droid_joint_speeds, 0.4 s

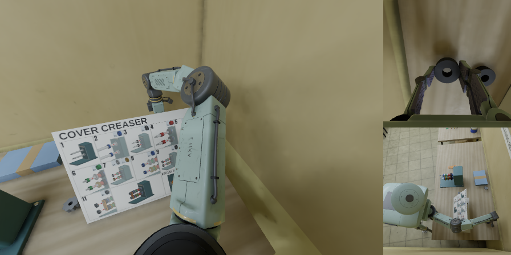R joints 26 124 -124 72 134 -75 -75, 839 42 44, 0 0 -100, -97 -24 0, 52. Torso joints 607. Base. Head -12 40. Camera 239 -17 497, 75 -15 -64, -20 -98 0

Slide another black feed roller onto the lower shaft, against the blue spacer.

[0.00, 0.01, 0.01, -0.01, 0.01, -0.02, -0.01, 0.65, 0.005, 0.000, 0.000, 0.000, 0.00, 0.00]
